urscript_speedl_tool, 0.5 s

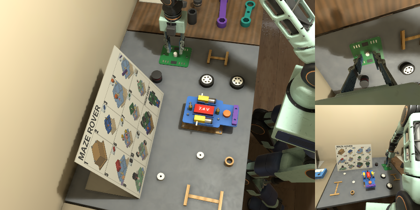R -19 1090 934, 0 100 0, 98 0 -22, 37. Base. Camera 1140, -7 85 52, 100 8 0

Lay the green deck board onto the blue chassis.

speedl(in_tool([0.001, 0.002, 0.036, 0.00, 0.00, 0.00]), a=5)
rq_move(187)
set_base([0.000, 0.000, 0.000])
